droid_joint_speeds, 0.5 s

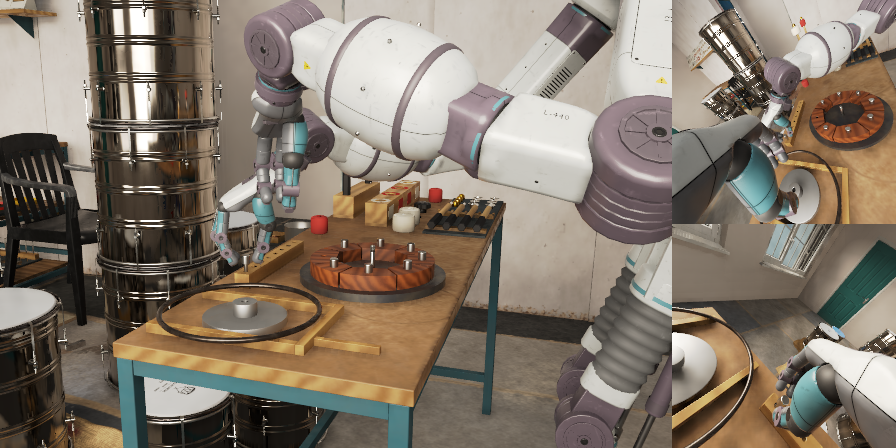R joints 49 1 -57 80 8 -70 38, 681 225 62, 0 0 -100, 94 34 0, 24, tips 21 36 153, 34 80 155, 9 80 155. L joints 10 47 10 115 73 -81 -35, 520 401 215, 0 0 -100, -64 76 0, 50, tips 21 -23 153, 29 -93 154, 6 -93 154. Torso joints 540. Camera 103 1283 390, 34 -91 -22, -94 -35 1

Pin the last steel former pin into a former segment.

[0.00, 0.00, 0.00, 0.00, 0.00, 0.00, 0.00, 0.88, 0.000, 0.009, 0.000, 0.000, -0.010, -0.001, 0.000, -0.011, 0.000, 0.00, 0.00, 0.00, 0.00, 0.00, 0.00, 0.00, 0.58, 0.000, 0.000, 0.000, 0.000, 0.000, 0.000, 0.000, 0.000, 0.000, 0.000]
